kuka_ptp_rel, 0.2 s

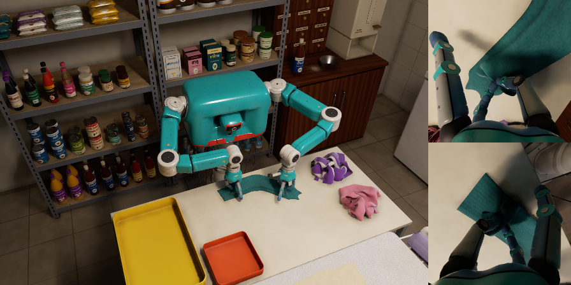R joints 73 33 -72 110 76 -91 -12, 375 -71 26, 0 0 -100, -20 98 0, 1, tips 0 -5 124, 75 0 122, 0 9 124, -75 0 122. L joints 77 48 -78 103 -96 81 -61, 446 168 27, 0 0 -100, -67 -75 0, 1, tips 0 2 120, 94 0 111, 0 -12 123, -97 0 107. Torso joints 405. Base. Camera 1488 -460 1307, -74 20 -64, 28 96 -2

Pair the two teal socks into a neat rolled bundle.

R: PTP_REL {A1 -0.12, A2 -0.09, A3 -0.12, A4 -0.48, A5 -0.18, A6 0.20, A7 -0.40}
R: GRIP(0.0)
L: PTP_REL {A1 -0.16, A2 -0.45, A3 -0.14, A4 -0.69, A5 -0.23, A6 -0.20, A7 -0.26}
L: GRIP(0.0)
